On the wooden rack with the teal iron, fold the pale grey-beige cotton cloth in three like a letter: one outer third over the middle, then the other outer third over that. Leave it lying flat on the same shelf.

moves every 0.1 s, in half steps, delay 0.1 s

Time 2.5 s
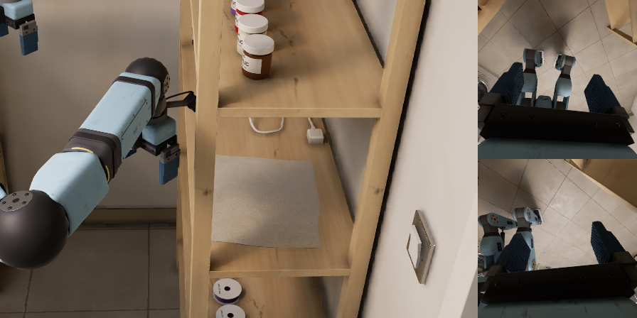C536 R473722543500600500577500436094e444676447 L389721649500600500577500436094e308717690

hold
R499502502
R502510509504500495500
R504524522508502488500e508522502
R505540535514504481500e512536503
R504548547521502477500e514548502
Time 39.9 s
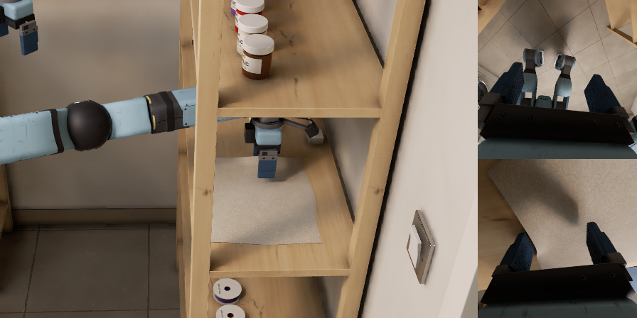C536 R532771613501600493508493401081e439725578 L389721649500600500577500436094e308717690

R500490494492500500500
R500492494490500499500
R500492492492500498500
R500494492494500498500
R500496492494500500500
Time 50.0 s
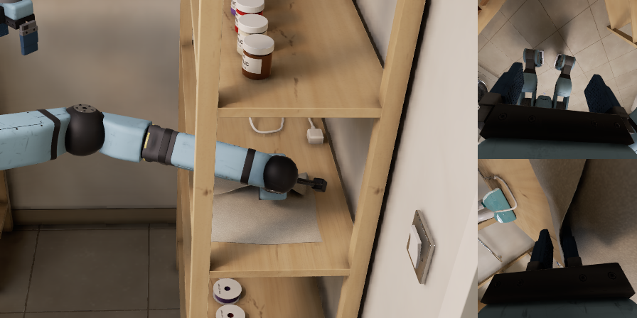C536 R533770599494566575506575434018e437728579 L389721649500600500577500436094e308717690

R501494480496500501506
R502492471494500500500
R503490466492500500512
R502492461486500498500
R499492460480500499507
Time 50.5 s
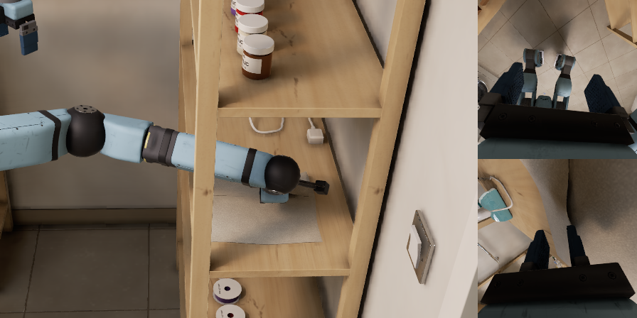C536 R533768592494570571506571430030e438728578 L389721649500600500577500436094e308717690

R497492460476500497500e495500505
R494492461474500497508
R492494461471502498500
R488496459471502498509
R486496459471502498500
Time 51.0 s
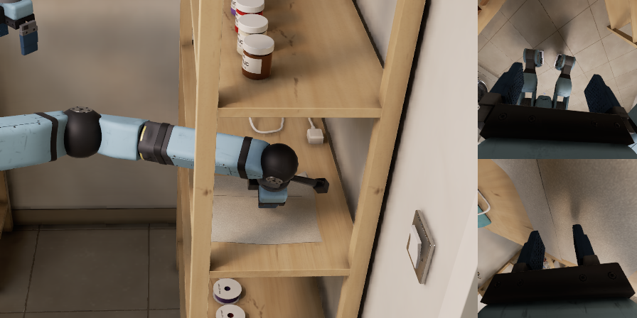C536 R532766581496586552506552415054e436730579 L389721649500600500577500436094e308717690

R484498458471502498509
R483502458469500498500
R480508459469500500509
R481514464469502500500
R482516466469502498509
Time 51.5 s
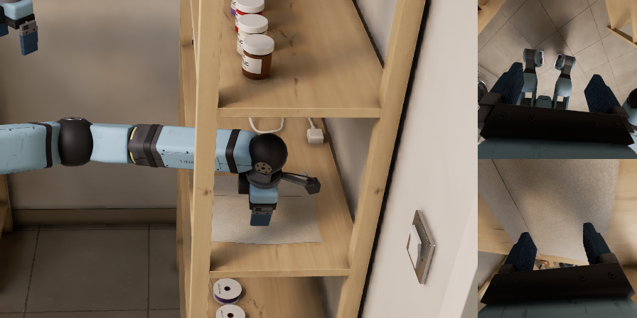C536 R527766569498597525506526403072e432737580 L389721649500600500577500436094e308717690

R483520470473502499500
R484522475477502500500
R486522482482500499500
R489520487486500498500
R494514490490500499500e491508502
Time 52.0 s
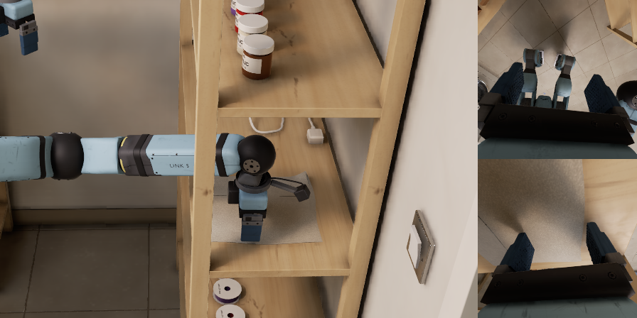C536 R523772563500600504505504400081e427746580 L389721649500600500577500436094e308717690

R497508495e497500503
R499502498498500501500
hold
hold
hold
R500504500502500499500
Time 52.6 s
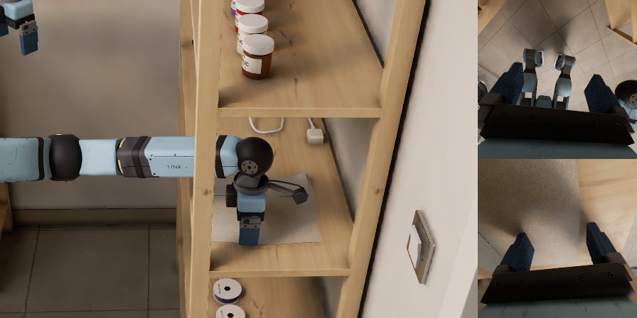C536 R522773561500600500505500400081e426747580 L389721649500600500577500436094e308717690

R502508499504500499500
R501510498504500501500
R501508498504500501500
R501508498504500499500
R500506500
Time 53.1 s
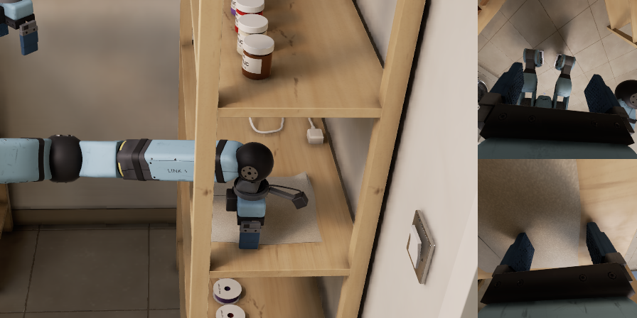C536 R522775561500600503505503400081e426747580 L389721649500600500577500436094e308717690

R501504504
R500504508
R501504513
R500502515502500501500
R500502515
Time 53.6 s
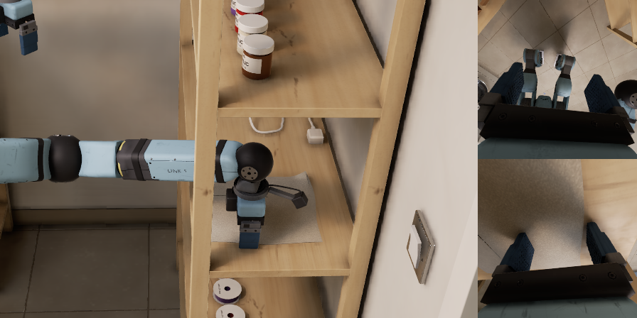C536 R522775562500600503505503400081e426747580 L389721649500600500577500436094e308717690

R499502510
hold
hold
hold
R499500504
R501496504
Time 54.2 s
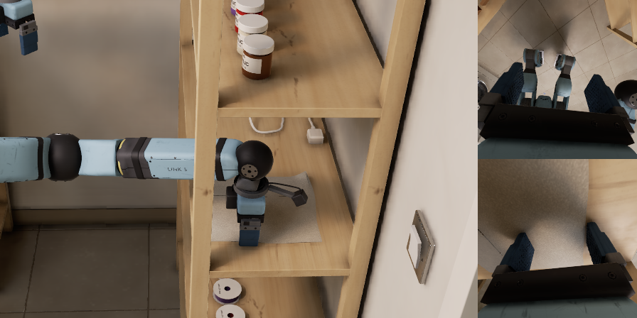C536 R522775564500600504505504400081e426747581 L389721649500600500577500436094e308717690

R501492502
R499490502502502501500
R499490502
R501490504504500499500
R501490504
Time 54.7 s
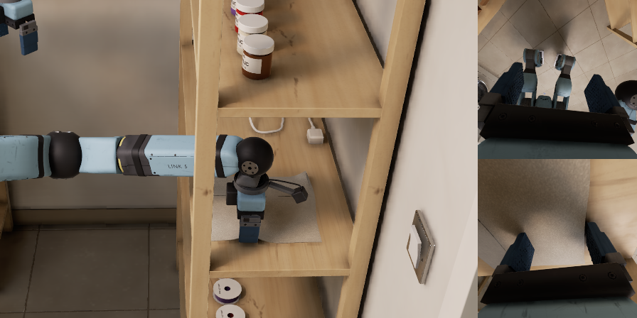C536 R522773565500600505504505400081e426746581 L389721649500600500577500436094e308717690

R501488504502500501500
R500488506502500501500
R500490506504500501500
R498490506506500502500
R498490506506500500500
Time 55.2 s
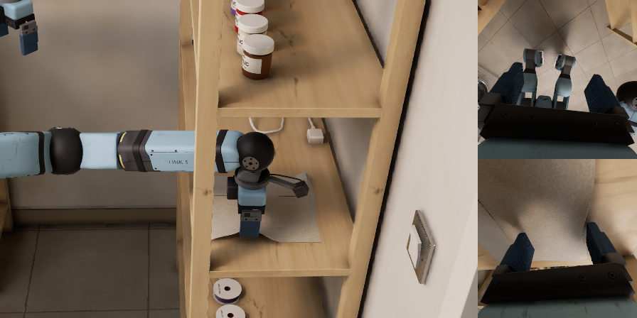C536 R522770566500600509504509400081e426744582 L389721649500600500577500436094e308717690

R500490508508500500500
R500490508508500500500
R500492508508500500500
R499494510508500500500
R499496512506500500500
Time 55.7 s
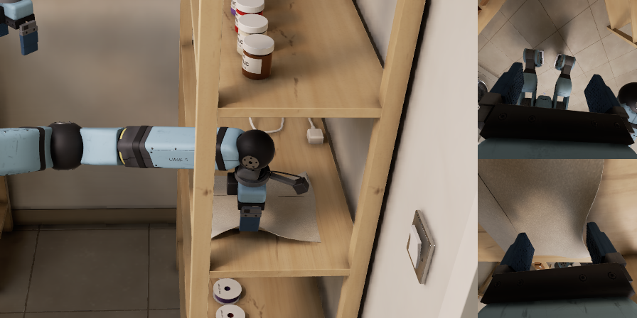C536 R522768569499599516504516401081e427741583 L389721649500600500577500436094e308717690

R497500512504500501500
R498502508502500501500
R500504506
R499508504498500499500
R499512502
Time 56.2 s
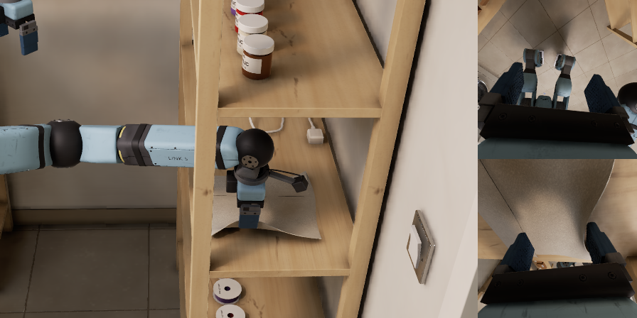C536 R522768571499598519504519402081e426741584 L389721649500600500577500436094e308717690

R499512502496500501500
R502512501494500500500
R502512501
R500508500496500499500
R500504500
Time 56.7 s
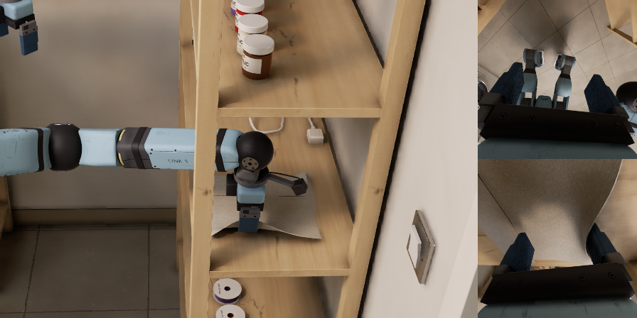C536 R522771571499599515504515401081e426743583 L389721649500600500577500436094e308717690

hold
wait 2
R499502496498500499492
R500502492496500499482
R501504490496500501500
R501504488496500501472
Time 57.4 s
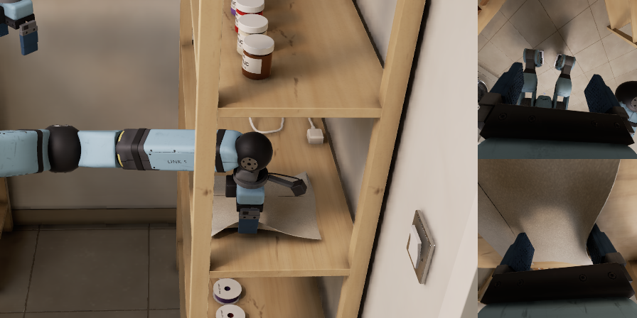C536 R522772571500599513504512401081e425744583 L389721649500600500577500436094e308717690

R499504489496500501500
R498504491496500499490
R500502492496500499500
R501502490496500501490
R501502488496500501500
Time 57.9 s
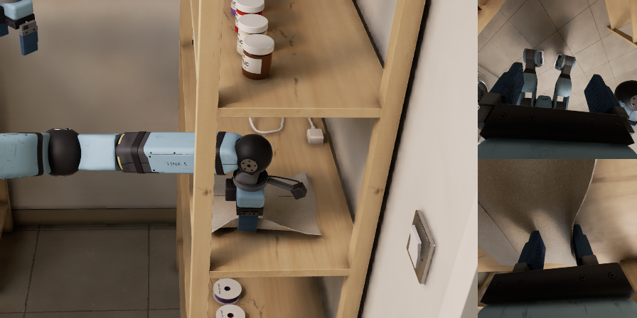C536 R522773568500600509504509400043e425745582 L389721649500600500577500436094e308717690

R501502490496500499490
R501502490496500499500
R499502489494500500491
R499500487
R501500490496500499494
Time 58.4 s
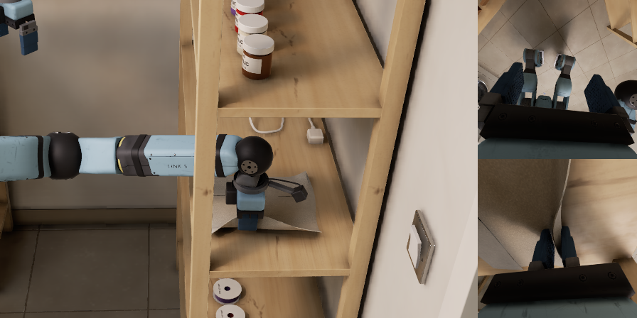C536 R522773565500600504504504400014e426747581 L389721649500600500577500436094e308717690

R501500490496500499500
R500500492496500501494
R500500494
R499500496498500499500
hold
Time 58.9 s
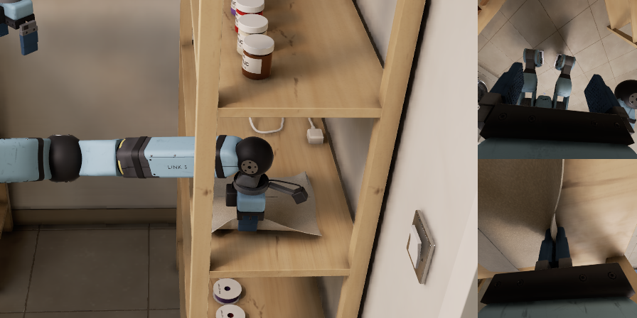C536 R522773562500600501504501400002e426747580 L389721649500600500577500436094e308717690

hold
hold
R500498500498500499500
R499494502
R501488504494500500500
R500482506492500500500
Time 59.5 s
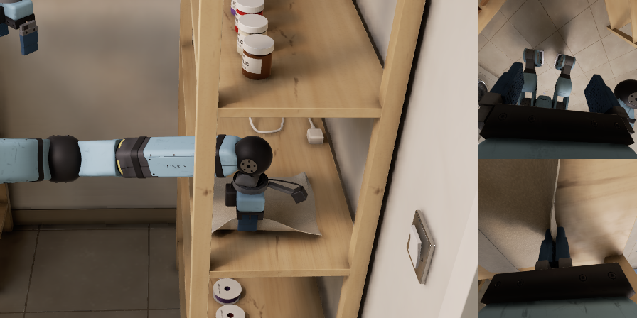C536 R522773562501600499504499400002e426748580 L389721649500600500577500436094e308717690

R500478508490500499500
R499474510485500500500
R500468515482500499500e499486510
R499466518480500499500e495476519
R497468524477498500500e492472523
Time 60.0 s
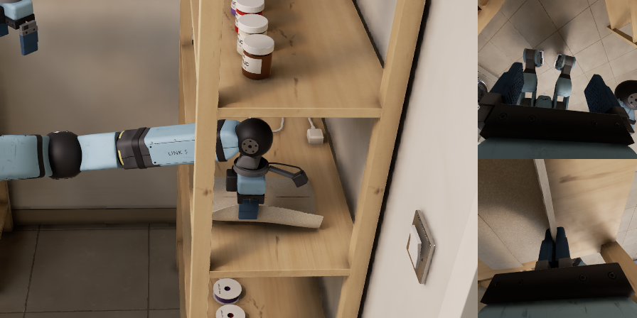C536 R522766565501599487504487401002e426746582 L389721649500600500577500436094e308717690

R496472528475498499500e491480516
R497476534473500499500
R496482538471500498500
R497488543471500498500
R498492545471498498500
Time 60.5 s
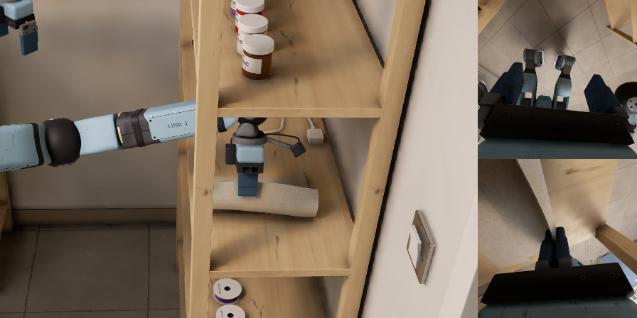C536 R521759573502593464505464407002e424741586 L389721649500600500577500436094e308717690

R498498545473498499500
R496504545473500499500
R497508543475500499500
R499514543478498498500
R499518541480498499500
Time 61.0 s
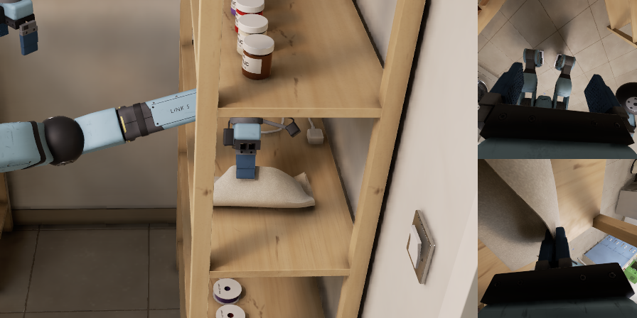C536 R520758586503581441504441419002e425740585 L389721649500600500577500436094e308717690

R498520537482500499500
R497524532484500500500
R496526528486500498500
R498526522490500499500
R499524518494500500500
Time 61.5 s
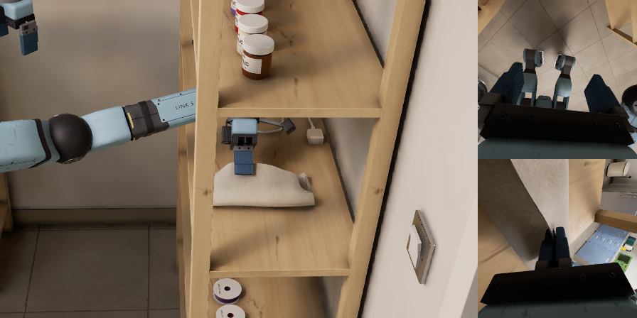C536 R520764596505569428504428431002e428737584 L389721649500600500577500436094e308717690

R498520514496500501500
R499514512496498499500
R500510508
R499506504
R499502502
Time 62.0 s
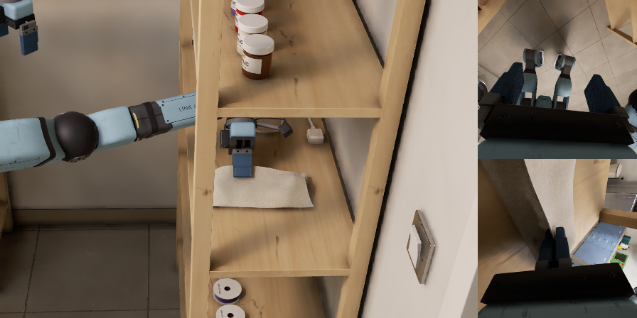C536 R519769599505566425504425434002e432735582 L389721649500600500577500436094e308717690

hold
hold
hold
hold
R502500499502502501500
R502500499506502502500
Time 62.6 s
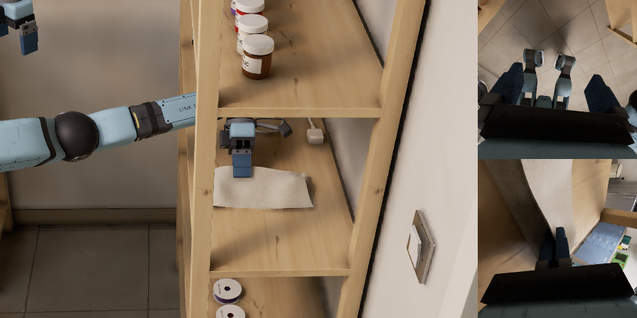C536 R519770600505566425504425434002e432735582 L389721649500600500577500436094e308717690

R503500497514500502500
R503500497522498502500
R505498495529500502500
R508498494533500501500
R508498494535500501500
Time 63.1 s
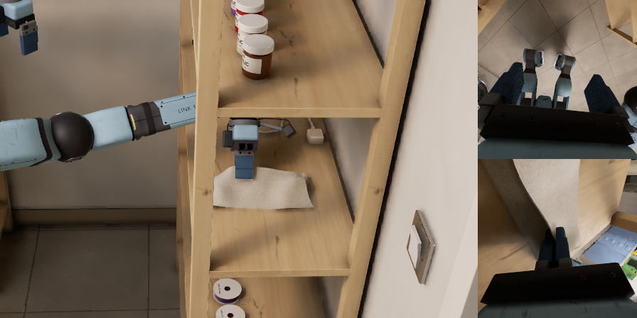C536 R521769599504580439505439421002e429736584 L389721649500600500577500436094e308717690

R508498494537500502500
R505498495537500502500e488494515
R505498495535500501500e490492514
R505498495532500503500e493494509
R504498495531500502500e496494507
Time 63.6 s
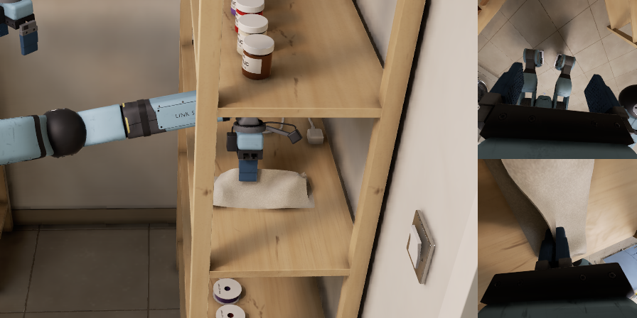C536 R522769597502595470506469405002e425736587 L389721649500600500577500436094e308717690

R503498497529500502500
R502498499529500502500
R503498497529500502500
R503498497527500501500
R502500499524500503500
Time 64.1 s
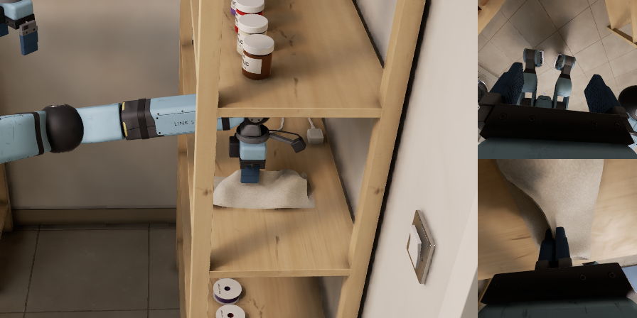C536 R523768596500600497506497400002e424735588 L389721649500600500577500436094e308717690

R500498500522500502500
R501496498520500501500
R500498500518500501500
R500496500518500501500
R498496499518500501500
